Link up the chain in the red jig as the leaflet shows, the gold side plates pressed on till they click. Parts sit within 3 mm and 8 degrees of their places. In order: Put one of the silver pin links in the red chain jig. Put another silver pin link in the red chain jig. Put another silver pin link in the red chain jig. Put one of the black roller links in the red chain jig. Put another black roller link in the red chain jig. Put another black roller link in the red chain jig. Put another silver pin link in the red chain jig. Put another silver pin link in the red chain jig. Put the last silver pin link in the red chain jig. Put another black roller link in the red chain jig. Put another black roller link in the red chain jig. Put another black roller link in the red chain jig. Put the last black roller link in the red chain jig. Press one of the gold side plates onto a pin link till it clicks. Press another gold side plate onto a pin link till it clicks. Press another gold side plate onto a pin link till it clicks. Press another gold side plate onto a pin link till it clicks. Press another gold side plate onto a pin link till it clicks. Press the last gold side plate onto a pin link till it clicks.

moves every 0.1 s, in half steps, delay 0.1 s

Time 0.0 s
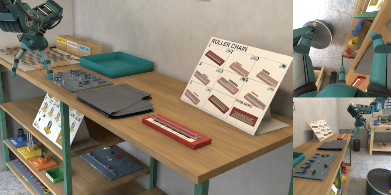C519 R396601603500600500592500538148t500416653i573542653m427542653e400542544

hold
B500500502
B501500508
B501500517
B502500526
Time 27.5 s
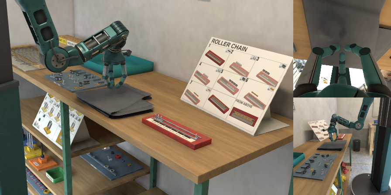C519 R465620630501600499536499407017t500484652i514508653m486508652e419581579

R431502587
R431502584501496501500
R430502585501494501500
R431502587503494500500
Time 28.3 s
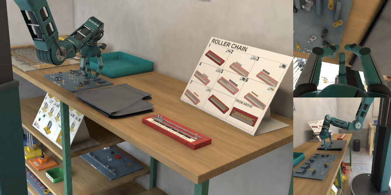C519 R436621666500600499543499410017t500484652i514508653m486508652e414578594

R431506587501494499500
R430506585501494501500
R433508582501494501500
R441508574503494500500
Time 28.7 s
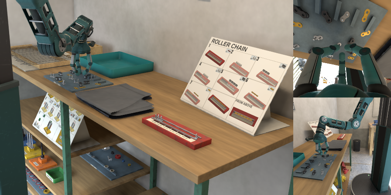C519 R421622684500600499547499412017t500483652i514508653m486508652e411573606

R451508561503496500500
R467508540
R481506523501498501500
R493504510
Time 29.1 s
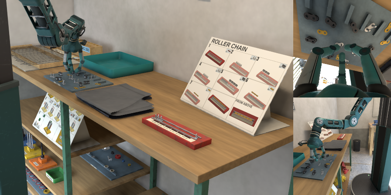C519 R411624697500600499550499413017t500483653i514508653m486508652e408567617

hold
hold
hold
hold
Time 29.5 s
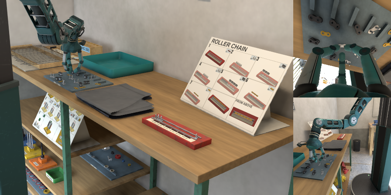C519 R410625698500600500550500414017t500483652i514508653m486508652e408566618

hold
hold
R499514499
R497528497
R497530497
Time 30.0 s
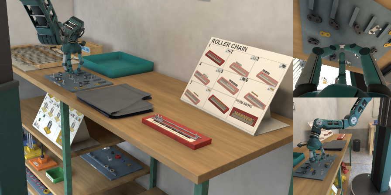C519 R410627698500600500550500413017t500483652i514508653m486508652e408566618

R497524500
R499514501
R500506500
hold
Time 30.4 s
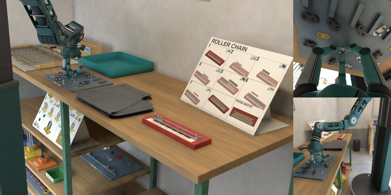C519 R409631698500600500550500414017t500483652i514508653m486508652e408566618

Rt500503500i497498500m502499500
Rt500505500i495497500m504498500
Rt500505500
Rt500505500i495497500m504498500
Rt500505500i495497500m504498500
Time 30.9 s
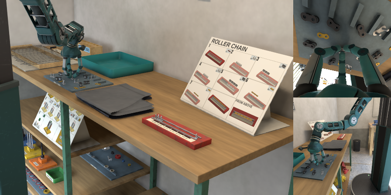C519 R409631698500600500550500414009t500488653i510506653m488507652e408566618

Rt500505500i495497500m504498500
Rt500501499i498499499m501499499
Rm502499499
hold
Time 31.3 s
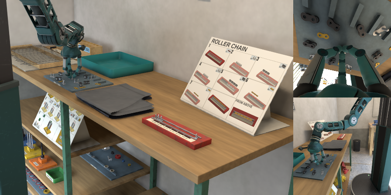C519 R409631698500600500550500414003t500491653i507504654m490506653e408566618

hold
Rm501499499
Rt500502499i498499498m502499498
R500490500i497498498m503498498
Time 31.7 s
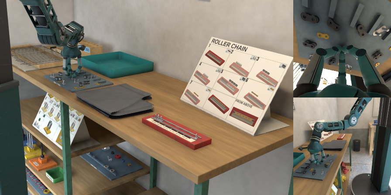C519 R409631698500600500550500414003t500490652i507504653m490506653e408566618

R500480500
R501470499
R504466493
R519470474500502500500t500502499
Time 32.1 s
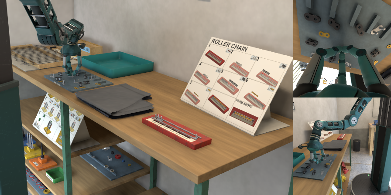C519 R409627698500600500550500413002t500491652i507504652m490506652e408566618

R537480455500506500500
R556486432499506499500
R567488418499506499500
R571492411500506500500
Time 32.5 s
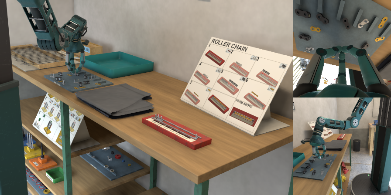C519 R416622690500600500548500412002t500491652i507504652m490506652e410571610

R574494411499506501500
R574496411497506500500
R573496412497506500500
R571494411499508499500
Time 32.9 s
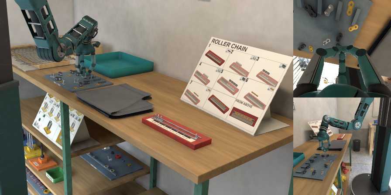C519 R432621671500600501544501410002t500491652i507504652m490506652e413578596

R573492412500508500500
R574496411499506499500
R574500411497506500500
R573500412497506500500
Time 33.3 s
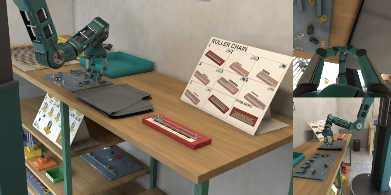C519 R447619652500600501539501408002t500491652i507504652m490506652e415581585

R573500412497506500500
R573498412499506499500
R573498409500506500500
R573498409499506499500
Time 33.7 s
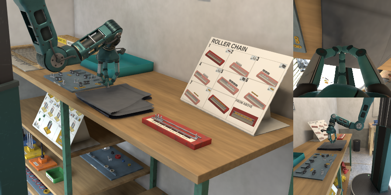C519 R462619634500600500535500406002t500491652i507504652m490506652e418581579

R573500412499508499500
R574500413497508500500
R573500412497506500500
R573498412499506499500
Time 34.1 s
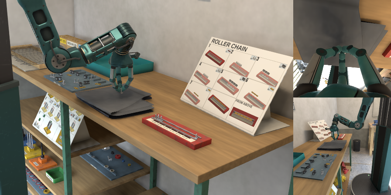C519 R478619615500600501530501405002t500491652i507504652m490506652e424580575

R571500411499506499500
R574500411499506499500
R574500411499506501500
R573500412500506500500
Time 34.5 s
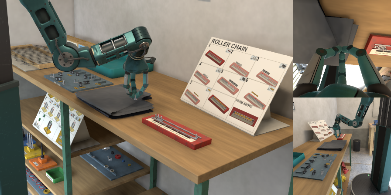C519 R493619596500600500526500403002t500491652i506504652m490506652e434577570

R573502412499508499500
R573502412499508499500
R570502412499506499500
R562506421499506499500
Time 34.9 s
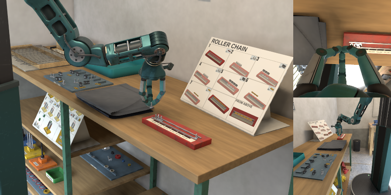C519 R509620577500600501521501402002t500491652i506504652m490506652e447570563

R552508436
R536506457499504499500
R521504475
R508502491
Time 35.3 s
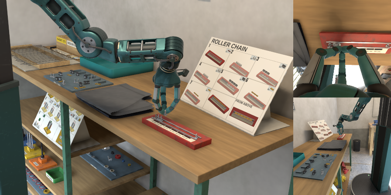C519 R520621564500600500517500402002t500491652i506504652m490506652e457561556

hold
hold
R500500500
hold
